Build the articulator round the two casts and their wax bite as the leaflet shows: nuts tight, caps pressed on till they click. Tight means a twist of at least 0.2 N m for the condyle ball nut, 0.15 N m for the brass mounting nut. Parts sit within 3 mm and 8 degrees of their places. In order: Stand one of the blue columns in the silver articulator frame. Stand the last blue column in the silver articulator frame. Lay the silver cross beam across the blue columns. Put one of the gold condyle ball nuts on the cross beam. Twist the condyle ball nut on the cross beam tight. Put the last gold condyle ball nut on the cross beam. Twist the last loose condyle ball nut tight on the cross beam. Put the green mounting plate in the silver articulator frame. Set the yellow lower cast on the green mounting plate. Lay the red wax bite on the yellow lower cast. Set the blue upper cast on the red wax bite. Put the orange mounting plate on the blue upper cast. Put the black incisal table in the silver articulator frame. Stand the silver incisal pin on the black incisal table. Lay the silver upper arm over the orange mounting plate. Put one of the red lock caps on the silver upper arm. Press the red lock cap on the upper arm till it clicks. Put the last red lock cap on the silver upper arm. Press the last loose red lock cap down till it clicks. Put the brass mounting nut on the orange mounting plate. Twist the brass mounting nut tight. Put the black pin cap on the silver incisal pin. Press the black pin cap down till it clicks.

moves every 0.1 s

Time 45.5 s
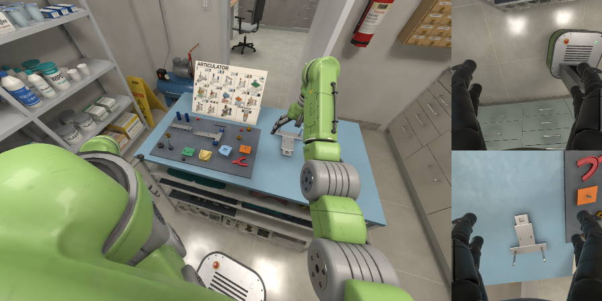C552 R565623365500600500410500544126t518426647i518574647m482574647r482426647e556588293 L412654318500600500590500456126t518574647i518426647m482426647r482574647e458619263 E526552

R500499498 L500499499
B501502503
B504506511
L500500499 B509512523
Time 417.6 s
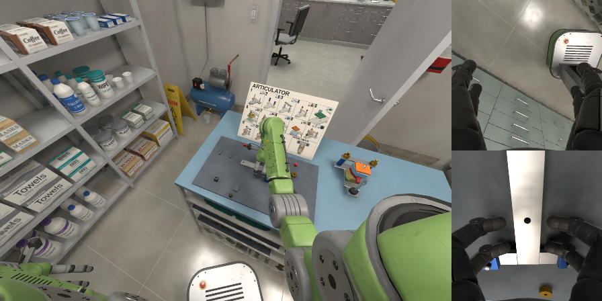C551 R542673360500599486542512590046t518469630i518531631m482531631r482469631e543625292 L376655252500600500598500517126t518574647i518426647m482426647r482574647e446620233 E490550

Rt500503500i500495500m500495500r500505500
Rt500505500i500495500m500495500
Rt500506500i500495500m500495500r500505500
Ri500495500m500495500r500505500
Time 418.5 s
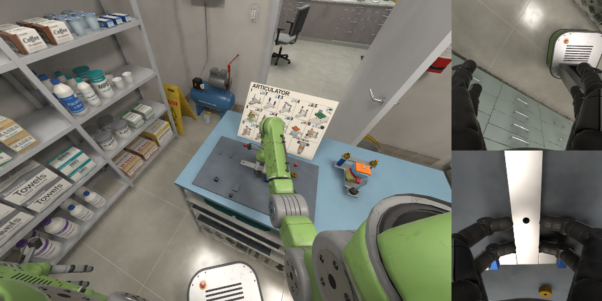C551 R542673360500599486542512590030t518477631i518523631m482524631r482477631e543625292 L376655251500600500599500517126t518574647i518426647m482426647r482574647e446620233 E490550

Rt500509495i500481491m500481491r500518491
Rt500515491i500472483m500472484r500527484
Rt500517490i500472482m500472482r500528482
Ri500473483m500473483
hold
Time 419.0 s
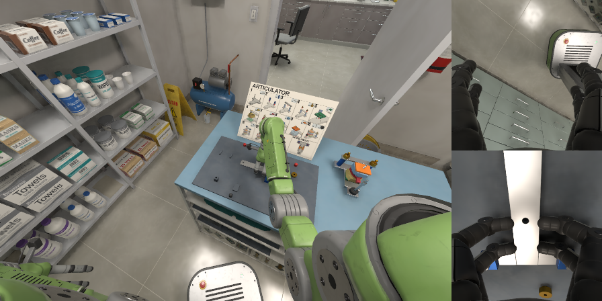C551 R542673359500599486542512590026t519478630i518520630m482521630r482479630e543626292 L376655251500600500599500517126t518574647i518426647m482426647r482574647e446620233 E490550

hold
R500495500
R500490500
R500483499
R500477499
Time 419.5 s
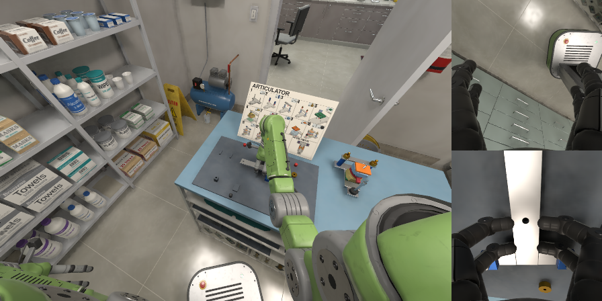C551 R542670360500599487542512590026t519478630i518521630m482521630r482479630e543623292 L376655251500600500599500517126t518574647i518426647m482426647r482574647e446620233 E490550

R501476499
R501480499
R500489499
R500496499
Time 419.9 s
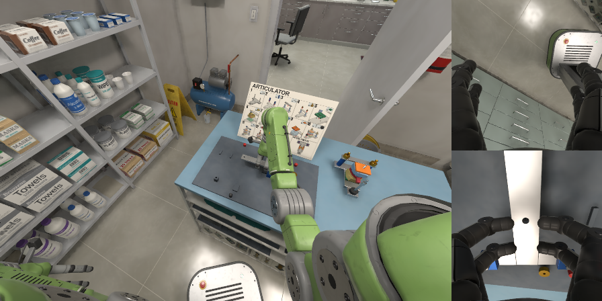C551 R542662360500599487542512590026t519478630i518521630m482521630r482479630e543618293 L376655251500600500599500517126t518574647i518426647m482426647r482574647e446620233 E490550

hold
hold
R506492498500498500500
R515485498501494500500
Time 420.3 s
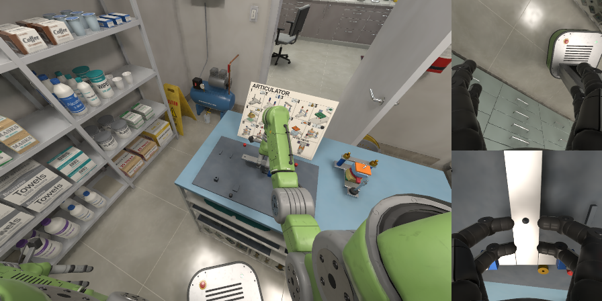C551 R544660359500599487540512591026t519478630i518521630m482521630r482479630e544616293 L376655251500600500599500517126t518574647i518426647m482426647r482574647e446620233 E490550

R530483497501487501500
R544485496501481501500
R551488495502479500500
R553490495502478500500
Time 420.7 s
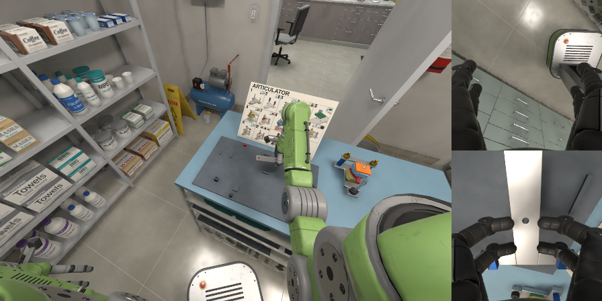C551 R562654358502599490513510599026t519478630i518521630m482521630r482479630e549611291 L376655251500600500599500517126t518574647i518426647m482426647r482574647e446620233 E490550

R553491495501477500500
R552490495501477500500
R552489495502477500500
R552489495502477501500
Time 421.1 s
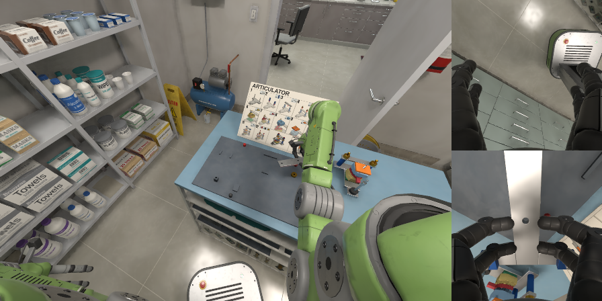C551 R585651357504600493478508597026t519478630i518521630m482521630r482479630e557608290 L376655251500600500599500517126t518574647i518426647m482426647r482574647e446620233 E490550

R552489495501477501500
R552490495501477501500t500517489m500473484
R552490495502478501500
R552490495502478501500
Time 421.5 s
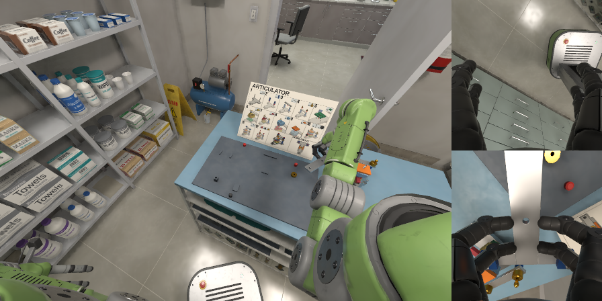C551 R608647355503600496447505584027t520478630i518521630m482521630r482478630e567603292 L376655251500600500599500517126t518574647i518426647m482426647r482574647e445620233 E490550

R552489495501477500500
R552489495501477500500e528476506 Le500501500
R552489495501477501500e530480508
R551489495501478501500e533486509
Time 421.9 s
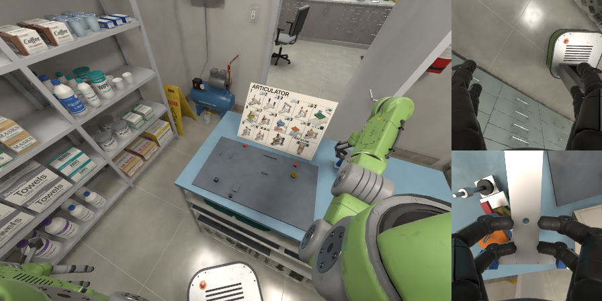C551 R631643353501600497421503561027t520478630i518521630m482520630r482478630e580594295 L376655251500600500599500517126t518574647i518426647m482426647r482574647e445621233 E490550

R550493495501478501500e533490509
R546495496501480501500e531488508
R530504497501487500500
R513510499501494499500
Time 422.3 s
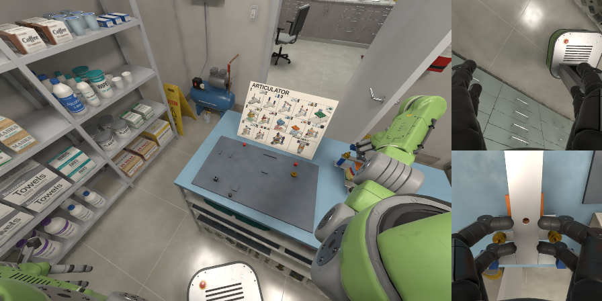C551 R647643352500600498408500540027t520478629i518521630m482520630r482478630e592589299 L376654251500600500599500517126t518574647i518426647m482426647r482574647e445619233 E490550

R502508499
R498501499
hold
hold
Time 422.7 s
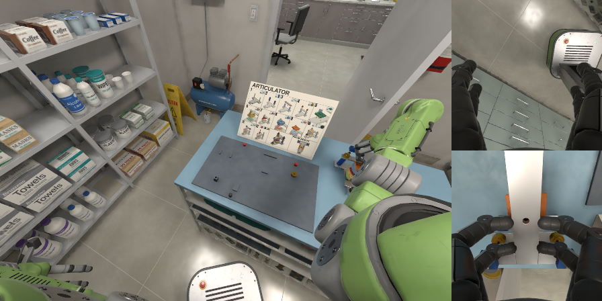C551 R647644352501600499408501539027t520478629i518521630m482520630r482478630e593590299 L376654251500600500599500517126t518574647i518426647m482426647r482574647e445619233 E490550

hold
hold
hold
R498498498
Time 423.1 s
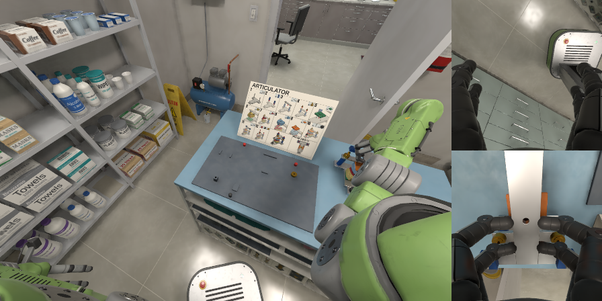C551 R647645352501600499408501540027t520478629i518521630m482520630r482478630e592590299 L376654251500600500599500517126t518574647i518426647m482426647r482574647e445619233 E490550

hold
hold
R499498499
R499498499
R499498499501499500500
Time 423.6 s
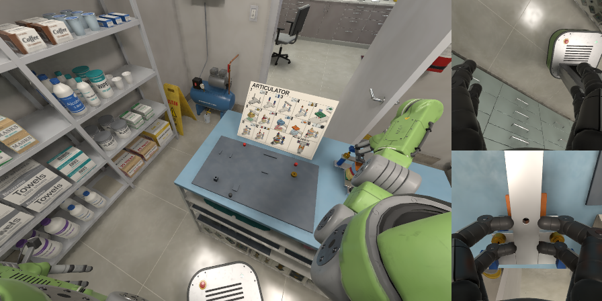C551 R647645352501600499408501539027t520478629i518521630m482520630r482478630e592591299 L376654251500600500599500517126t518574647i518426647m482426647r482574647e445619233 E490550

R499499500502498500500
hold
R499499499
Ri501473483m501473485r501528483
Ri501473483m501473485r501528483
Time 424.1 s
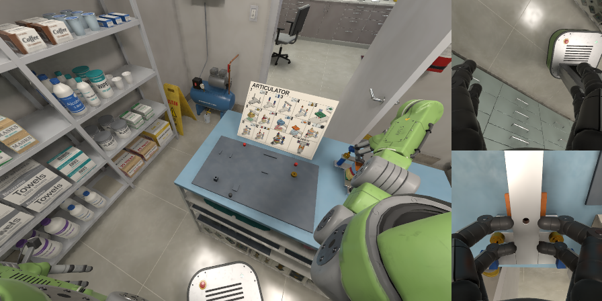C551 R647645352501600500407500538027t520478629i518521630m482520630r482478630e592591298 L376654251500600500599500517126t518574647i518426647m482426647r482574647e445619233 E490550

Ri501473483m501473485r501528483
R499499499i501473483m501473484r501528482
R499502499
R499505499500499499500i501473483m501473484r501528482
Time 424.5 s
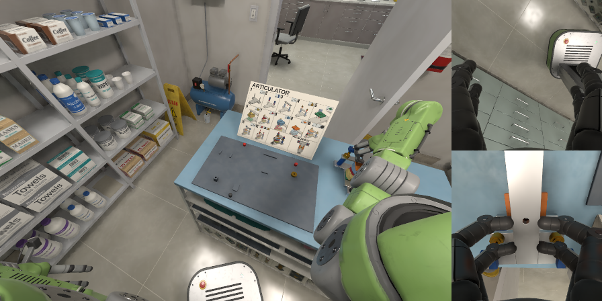C551 R647646353501600500407501538027t520478629i518521630m482520630r482478630e592592298 L376654251500600500599500517126t518574647i518426647m482426647r482574647e445619233 E490550

R499509498i501473483m501473484r501528482
R499509498i501473483m501473484r501528482
R499508499i501473483m501473484r501528482
R499505499i501473483m501473484r501528482
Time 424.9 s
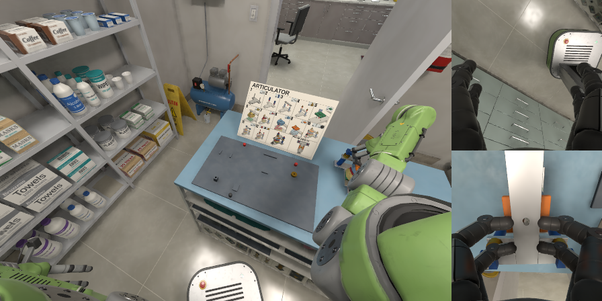C551 R647650353501600500407501537027t520478629i518521630m482520630r482478630e592594298 L376654252500600500599500517126t518574647i518426647m482426647r482574647e445619233 E490550

R499502499i501473482m501473484r501528482
Ri501473483m502473484r501528482
R499500499500500500500i502473483m502473484r501529482
Ri502473483m502473484r502529482
Rt499509496i501485493m501485494r501516493
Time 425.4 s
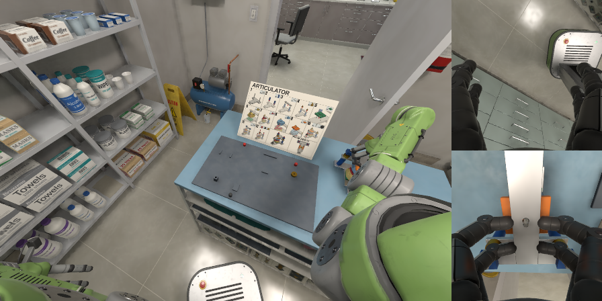C551 R647651353501600501407501538027t520478630i518520630m482520630r482478630e592595298 L376654252500600500599500517126t518574647i518426647m482426647r482574647e445620233 E490550

Rt500500499i500499500m500499500r500501500
Rt500499500i500501500m500501500r500499500
Rt500498500i500502500r500499500
Rt500498501i500502500m500502500r500499500
Rt500497501i500502500m500502500r500498500
Rt500493501i500509500m500509500r500493500
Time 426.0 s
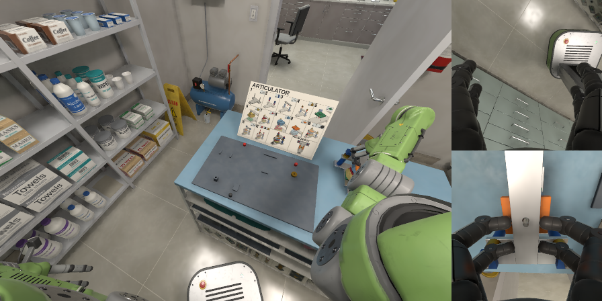C551 R647651353501600500407501537032t520475630i518523630m482523631r482476631e592595298 L376654252500600500599500517126t518574647i518426647m482426647r482574647e445620233 E490550

Rt500492502i500510501r500493500
Rt499492502i500510501m500506500r500495500
Rt499493501i500507501r500499500
R500495499t499498501i500501500m500499500
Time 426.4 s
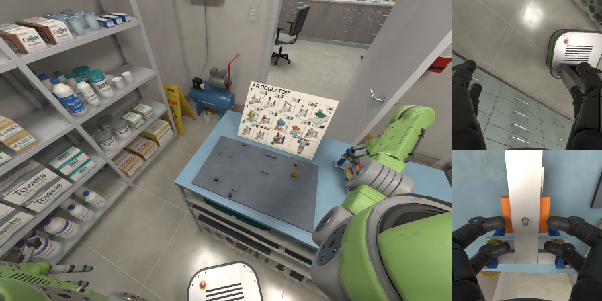C551 R647650353501600500407501537049t519468631i518532631m482530631r482469631e592595298 L376654252500600500599500517126t518574647i518426647m482426647r482574647e445620233 E490550

R500485499t500502500i500493498m500495498r500505498
R500477499t500508499i500487497m500490497r500510497
R499476498t500510497i500485495m500487495r500513495
R499481498t500500499i500501501m500502501r500498501
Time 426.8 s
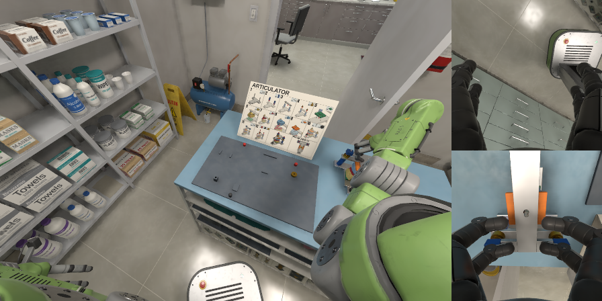C551 R647643352501600500407501537034t519473631i518523628m482522628r482478628e592591298 L376654251500600500599500517126t518574647i518426647m482426647r482574647e445619233 E490550

R499490499t500497500i500507503m500508503r500492503
R499497499m500510503
Ri500505501
Rm500502500
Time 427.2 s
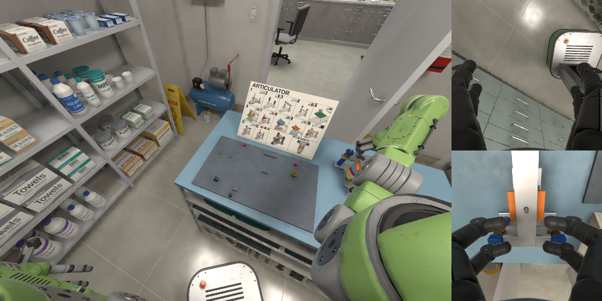C551 R647641353501600500407501537043t519470631i518529631m482529630r482470631e592589298 L376654252500600500599500517126t518574647i518426647m482426647r482574647e445619233 E490550

R495496500
R487492502501500500500
R474495506501499500500t500503500i500495500m500495500r500505500
R460503510501499500500t500506500
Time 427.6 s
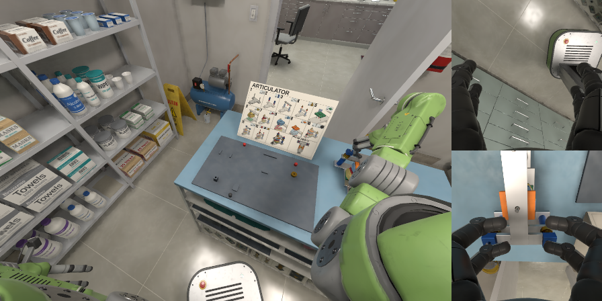C551 R642639354501600501407501537043t519470631i518529630m482529630r482470631e589590298 L376654252500600500599500517126t518574647i518426647m482426647r482574647e445620233 E490550

R451510513502499500500t500506500r500505500
R448514515502499499500t500503499i500497499m500497499r500503498
R448515515502498500500t500506497i500490496m500490496r500510495e471517497
R449515514502498500500t500501500i500499500m500499500r500501500
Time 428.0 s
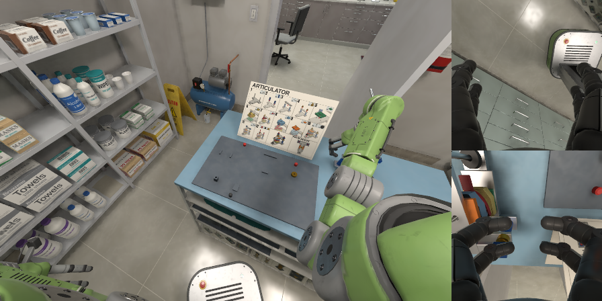C551 R621645361503600504406501535031t519476630i518523629m482523629r482477629e576600296 L376654252500600500599500517126t518574647i518426647m482426647r482574647e445620233 E490550

R449515513t500502499i500494498m500494498r500506498
R448516514502499500500t500498502i500504503m500504503r500496503
R449515514502498500500i500503502m500503502
R451517513502498500500m500504502
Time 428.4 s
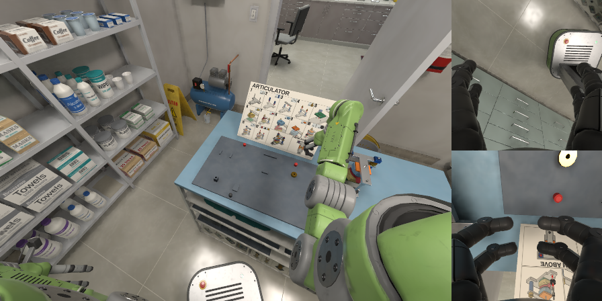C551 R598652367504600507406501533029t519477630i518522630m482522630r482478630e565608295 L376654252500600500599500517126t518574647i518426647m482426647r482574647e445620233 E490550

R460517511
R475518507i500501500
R488514503501500501500
R496506500
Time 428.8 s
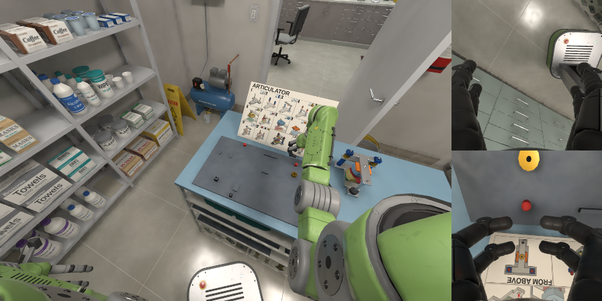C551 R586660371503600508405501532031t519476631i518524631m482524631r482476631e560613295 L376655251500600500599500517126t518574647i518426647m482426647r482574647e446620233 E490550

hold
hold
hold
R500509500
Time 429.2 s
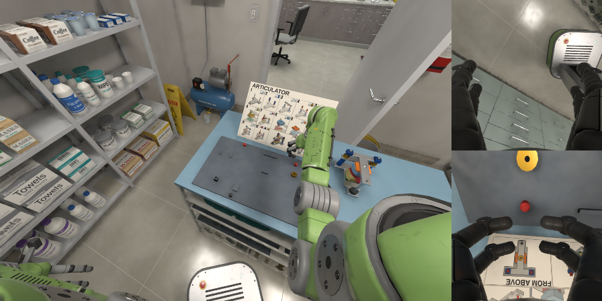C551 R586660371503600509405500532031t519476631i518524631m482524631r482476631e559613294 L376654252500600500599500517126t518574647i518426647m482426647r482574647e445620233 E490550

R501519500
R502524500
R503524500
R501521499
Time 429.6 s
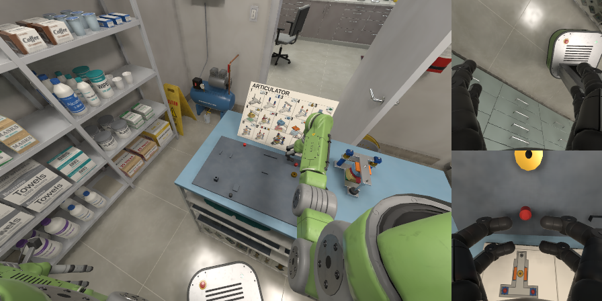C551 R587669372503600508405500532031t519476631i518524631m482524631r482476631e560617294 L376654251500600500599500517126t518574647i518426647m482426647r482574647e445620233 E490550

R500515499
R500507499
R500501499
hold
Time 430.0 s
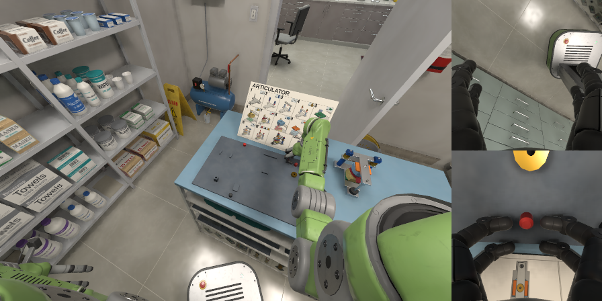C551 R587674372503600508405500532031t519476631i518524631m482524631r482476631e560619294 L376654251500600500599500517126t518574647i518426647m482426647r482574647e445620233 E490550

Rt500503500i500497500m500497500r500503500
Rt500506500i500495500m500495500r500505500
Rt500505500i500495500m500495500r500505500
Ri500495500m500495500r500505500
